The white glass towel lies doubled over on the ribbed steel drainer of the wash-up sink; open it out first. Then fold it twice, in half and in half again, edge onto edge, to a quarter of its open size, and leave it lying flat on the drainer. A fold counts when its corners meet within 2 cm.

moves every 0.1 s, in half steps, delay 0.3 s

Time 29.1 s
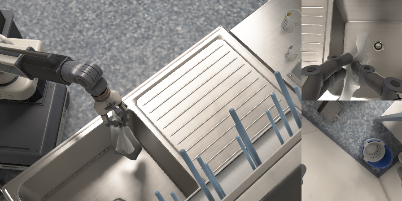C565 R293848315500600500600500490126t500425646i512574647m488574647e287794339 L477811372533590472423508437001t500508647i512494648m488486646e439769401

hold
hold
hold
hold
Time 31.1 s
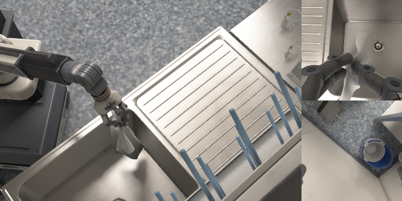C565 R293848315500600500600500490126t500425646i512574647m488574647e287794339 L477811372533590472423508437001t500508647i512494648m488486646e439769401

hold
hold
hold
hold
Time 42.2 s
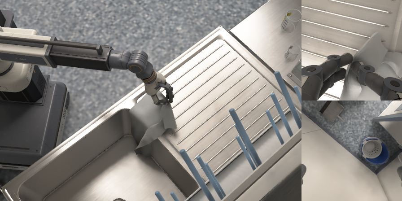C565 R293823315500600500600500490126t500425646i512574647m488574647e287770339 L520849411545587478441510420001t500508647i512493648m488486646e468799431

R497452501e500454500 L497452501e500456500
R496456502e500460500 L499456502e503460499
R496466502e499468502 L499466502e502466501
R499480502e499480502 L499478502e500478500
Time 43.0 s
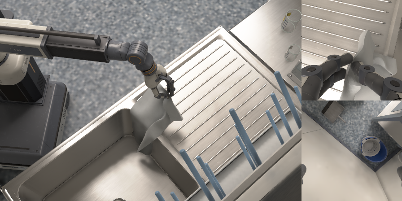C565 R293809315500600500600500490126t500425646i512574647m488574647e287755339 L520835411545587478441510420001t500508646i512493648m488486646e468785431

hold
L490484505500502500500
L480470509502504501500
R496498502 L470448514503508499500
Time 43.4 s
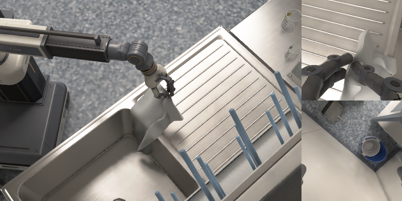C565 R293809315500600500600500490126t500425646i512574647m488574647e287756339 L520835411545587478441510420001t500508647i512493648m488486646e468785431

L460430517504512501500
L451418521504514501500
L447414523507516500500
L447412523507516500500
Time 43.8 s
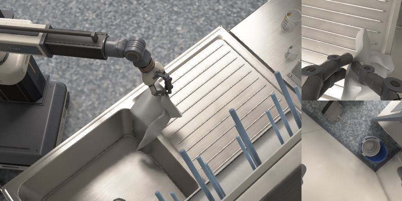C565 R293809315500600500600500490126t500425646i512574647m488574647e287756339 L517831412544587478440510421001t500508647i512493648m488486646e465780432

L447412523506516502500
L447412523506516502500
L447414523506516502500
L448418526506516502500
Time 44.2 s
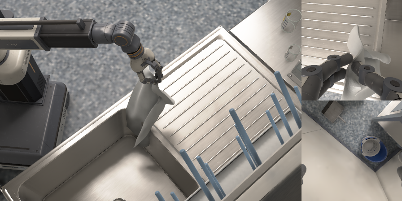C565 R293809315500600500600500490126t500425646i512574647m488574647e287756339 L506813417542588477431514429001t500508647i512493648m488486646e457766436

L444422531504518501500
L439432542503520499500
L433444552504522498500
L430452560504524498500
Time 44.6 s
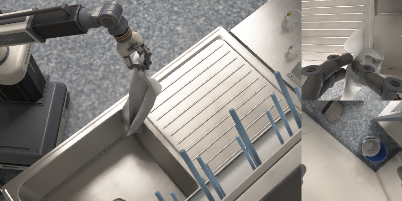C565 R293809315500600500600500490126t500425646i512574647m488574647e287756339 L495796421539589476423517438001t500508647i512493648m488486646e449751440

L430456560502524497500
L433460559502524497500
L438464555502522497500
L452472540501516498500
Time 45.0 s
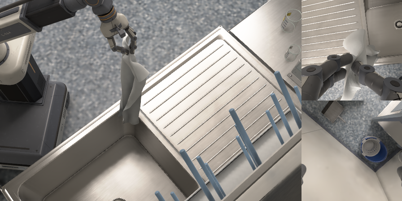C565 R293809315500600500600500490126t500425646i512574647m488574647e287756339 L482784431536589472415520452001t500508647i512493648m488486646e439742450

L468480527500510500500
L484490513502506501500
hold
hold
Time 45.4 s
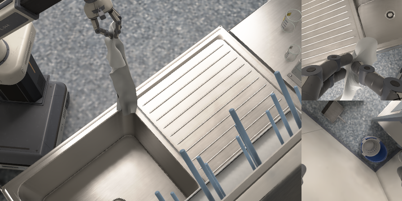C565 R293809315500600500600500490126t500425646i512574647m488574647e287756339 L470777442534588468409523465001t500508646i512493648m488486646e429737461

hold
hold
hold
hold
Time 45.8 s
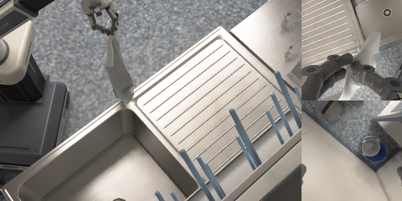C565 R293809315500600500600500490126t500425646i512574647m488574647e287756339 L468776443533589468408522468001t500508647i512494648m488486646e428736462

hold
hold
hold
hold
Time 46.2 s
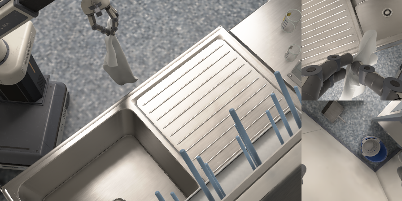C565 R293809315500600500600500490126t500425646i512574647m488574647e287756339 L468776443533589468408522468001t500508647i512494648m488486646e428736462

hold
hold
hold
hold
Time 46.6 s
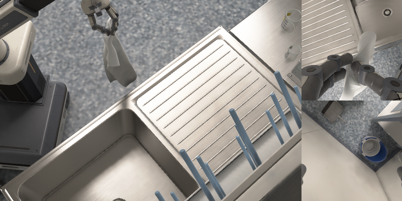C565 R293809315500600500600500490126t500425646i512574647m488574647e287756339 L468776443533589468408522468001t500508646i512493648m488486646e428736462

hold
hold
hold
hold
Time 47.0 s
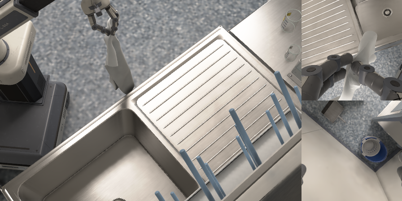C565 R293809315500600500600500490126t500425646i512574647m488574647e287756339 L468776443533589468408522468001t500508647i512494648m488486646e428736462

hold
hold
hold
hold
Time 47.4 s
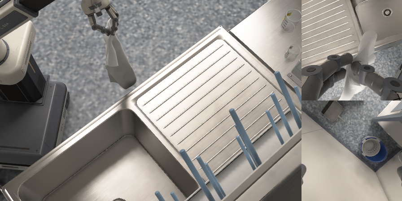C565 R293809315500600500600500490126t500425646i512574647m488574647e287756339 L468776443533589468408522468001t500508646i512494648m488486646e428736462

hold
hold
hold
hold
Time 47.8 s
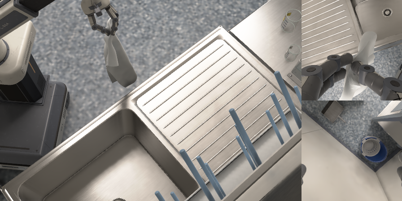C565 R293809315500600500600500490126t500425646i512574647m488574647e287756339 L468776443533589468408522468001t500508646i512494648m488486646e428736462

hold
hold
hold
hold
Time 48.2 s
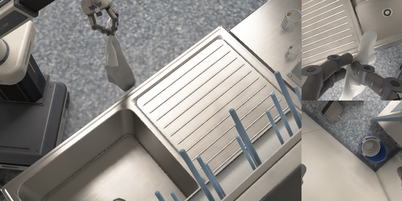C565 R293809315500600500600500490126t500425646i512574647m488574647e287756339 L468776443533589468408522468001t500508647i512494648m488486646e428736462

hold
hold
hold
hold
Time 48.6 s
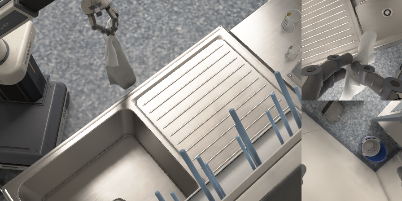C565 R293809315500600500600500490126t500425646i512574647m488574647e287756339 L468776443533589468408522468001t500508646i512494648m488486646e428736462

hold
hold
hold
hold
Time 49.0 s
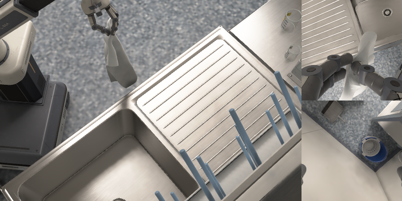C565 R293809315500600500600500490126t500425646i512574647m488574647e287756339 L468776443533589468408522468001t500508646i512494648m488486646e428736462

hold
hold
hold
L498502503498506499500
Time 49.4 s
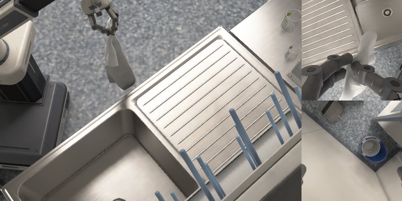C565 R293809315500600500600500490126t500425646i512574647m488574647e287756339 L468776443533589468408522468001t500508646i512494648m488486646e428736462

L499508504499512497500
L502516508501522496500
L503524509501530496500
L505530510501536496500
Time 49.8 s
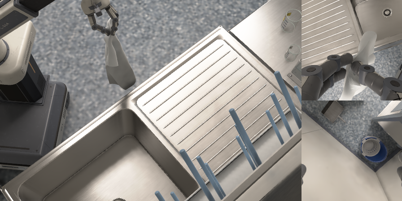C565 R293809315500600500600500490126t500425646i512574647m488574647e287756339 L468776443533589468408522468001t500508647i512494648m488486646e428737463

L507530512501538496500
L507532512501538496500
L507536512501538496500
L511542512500538493500
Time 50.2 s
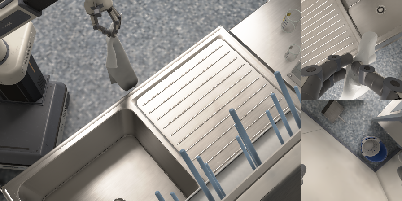C565 R293809315500600500600500490126t500425646i512574647m488574647e287756339 L469781445528588461404525487001t500508646i512493648m488486646e431741467

L520548513499538494500
L527554513499538494500
L530558512499538494500
L530558512501536496500
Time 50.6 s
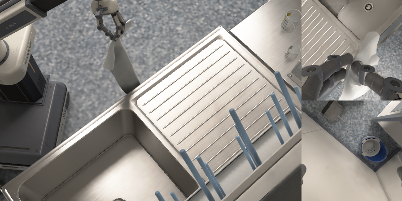C565 R293809315500600500600500490126t500425646i512574647m488574647e287756339 L471789447520587454405529514001t500508646i512493648m488486646e437748472

L527552513501534496500
L521540509499526497500
L513526506499518497500
L505510503
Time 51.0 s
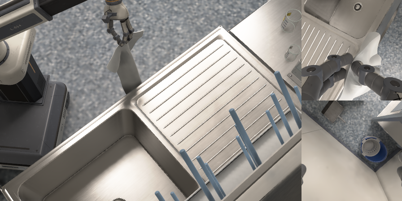C565 R293809315500600500600500490126t500425646i512574647m488574647e287756339 L476800449511586450412532536001t500508646i512493648m488486646e448758476

hold
hold
hold
L497498501
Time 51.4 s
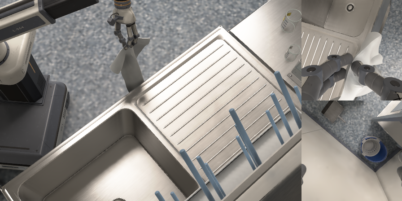C565 R293809315500600500600500490126t500425646i512574647m488574647e287756339 L481808450504586448421534551001t500508646i512494648m488486646e454763478

R497502501 L497502501
R497514501e500514500 L499512502e502516501
R497528501e500530500 L499526502e502530501
R499540502e500542500 L497540501e500544500
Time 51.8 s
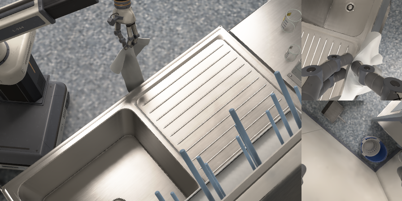C565 R293809315500600500600500490126t500425646i512574647m488574647e287756339 L481808450504586449421534550001t500508646i512494648m488486646e454763478

R499548502e500550500 L497548501e500550500
R499542502e500544500 L497540501e500544500
R497542501e500542500 L499540502e500544500
R498544499e500546500 L497542501e502546501
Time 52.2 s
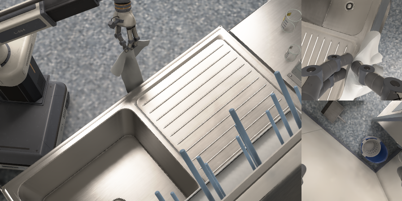C565 R293815315500600500600500490126t500425646i512574647m488574647e287761339 L481814450504586449421534550001t500508646i512494648m488486646e454769478

R498544499e500546500 L497542501e502546501
R497544501e500546500 L497544501e500548500
R497544501e499546502 L499542502e502546501
R497544501e500546500 L499544502e502546501
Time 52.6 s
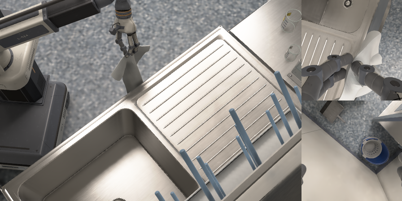C565 R293824315500600500600500490126t500425646i512574647m488574647e287771339 L481824450504586449421534550001t500508646i512494648m488486646e454779478

R499538502e500540500 L497536501e502542501
R499536502e499538502 L497534501e500538500
R499542502e500544500 L497540501e500544500
R497542501e500544500 L500540500e502544501
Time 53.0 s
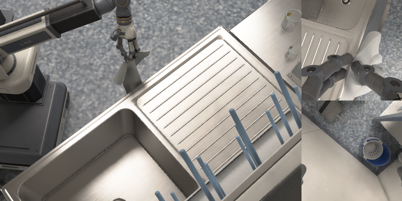C565 R293834315500600500600500490126t500425646i512574647m488574647e287781339 L481834450504586449421534550001t500508646i512494648m488486646e454788478

R497538501e500542500 L500538500e502542501
R497530501e500534500 L497530501e502536501
R499518502e500522500 L497518501e501524503
R499506502
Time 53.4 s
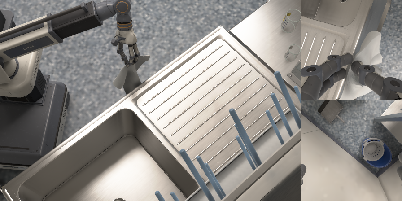C565 R293843315500600500600500490126t500425646i512574647m488574647e287789339 L481842450504586449421534550001t500508646i512494648m488486646e454797478

hold
hold
hold
hold
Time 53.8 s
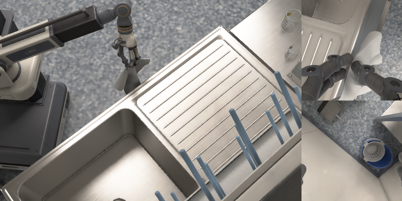C565 R293847315500600500600500490126t500425646i512574647m488574647e287794339 L481847450504586449421534550001t500508646i512494648m488486646e454802478

hold
hold
hold
hold
